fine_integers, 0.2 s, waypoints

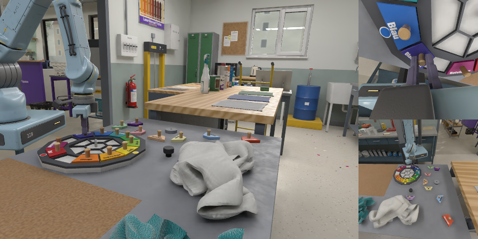R 397 -67 46, 0 -1 -100, 22 -98 1, 14. Base. Camera 734 -825 268, -2 97 -23, 100 3 3
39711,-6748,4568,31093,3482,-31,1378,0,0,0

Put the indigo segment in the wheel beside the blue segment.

39717,-6734,4561,31100,3491,-35,2788,-2,-1,-5
